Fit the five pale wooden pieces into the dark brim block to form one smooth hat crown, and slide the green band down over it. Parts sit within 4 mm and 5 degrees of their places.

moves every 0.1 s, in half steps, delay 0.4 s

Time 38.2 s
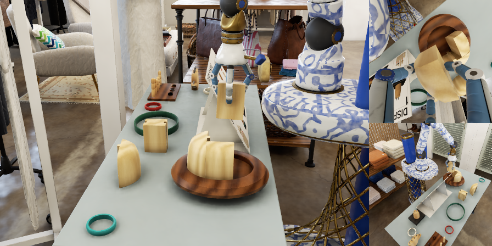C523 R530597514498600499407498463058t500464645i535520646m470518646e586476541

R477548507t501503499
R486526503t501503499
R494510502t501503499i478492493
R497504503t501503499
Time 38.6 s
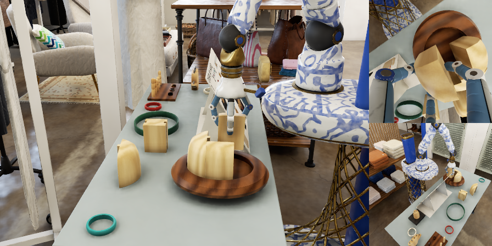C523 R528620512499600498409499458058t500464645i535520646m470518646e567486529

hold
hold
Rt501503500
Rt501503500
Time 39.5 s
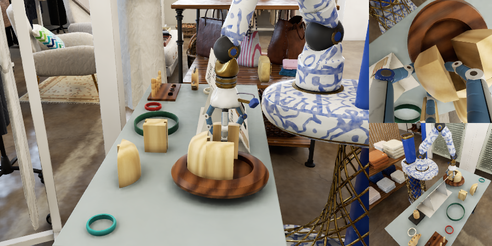C523 R526624513499600498409498459058t500464646i534520646m470518646e563489528

R496516502t501503499
R498514501t501503499i478492493
R496510502500500500500t501503499
R498506501t501503499
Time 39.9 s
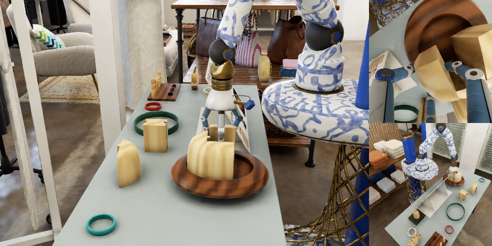C523 R523627513499600497410498457058t500464645i534520646m470518646e559491529

Rt501503500
Rt501503500
R500498500t501503500m515499496
Rt501503499
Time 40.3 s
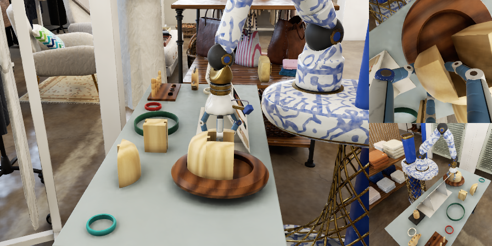C523 R523630514499600497410498456058t500464645i534520646m470518646e557493528

Rt501502499i483494495m510498497
Rt500501500i494498499m504500499
R500496500t500499500i501500500m500501500
Rt500499500i501501500m499502500
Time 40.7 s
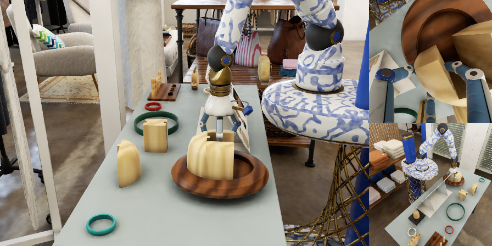C523 R522630514499600497410498457058t500464646i534520646m470518646e556493528

Rt500498500i501501500m498502500
Rt500498500i501501500m498502500
Rt500494500i504502500m494504500
Rt500491501i507504500m491505501
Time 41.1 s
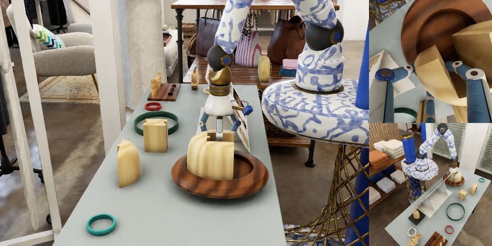C523 R522630513499600497410498456061t500463646i536521647m469518646e556493528

Rt500492501i506503500
Ri503501500m495503500
Rt500498500
R500492500
R500468500502500499500t500499500
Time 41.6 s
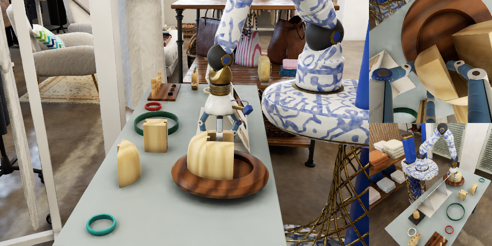C523 R522630513499600497410498456073t500457646i540523647m463522646e557493528

R500438500
R497404497
R477398497500512500500t500496500i503502500m497502500
R431444496502542499500t500495500i504503500m495502500
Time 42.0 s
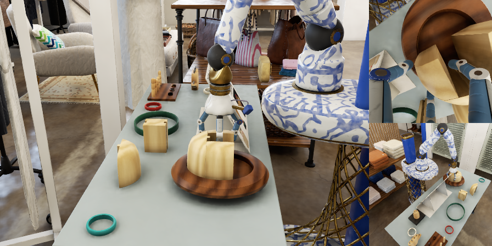C523 R522629513499600497410498456082t500452647i543524647m458525646e557492528

R390494495502566499500m496502500
R375516495502578499500i502501500
R376516499500582500500t500499500
R376512499501582502500
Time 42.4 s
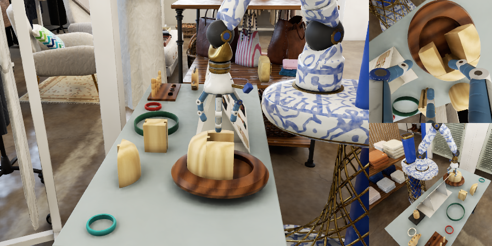C523 R521611513499600497408498460083t500450647i543525647m457525646e569484533

R372514499501582502500
R367522498500584504500
R372530499500580504500
R386532497501570502500
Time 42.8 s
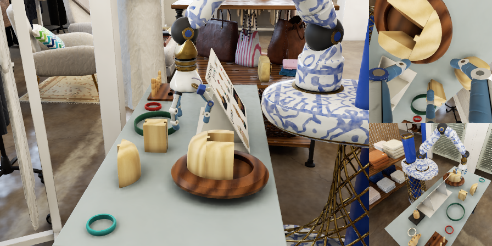C523 R496612513499600499401500514091t500446647i546527647m454527646e555494527

R410534496499556503500
R451532496500532504500
R483524501
R497516499
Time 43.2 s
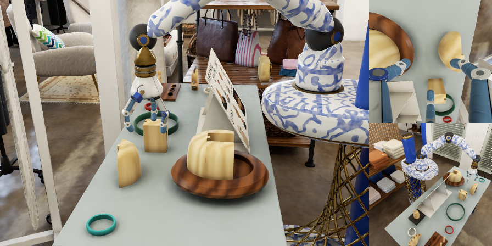C523 R469616512499600500428499569092t500446647i546527647m454527646e539514521

hold
R500502500
R500500500
hold
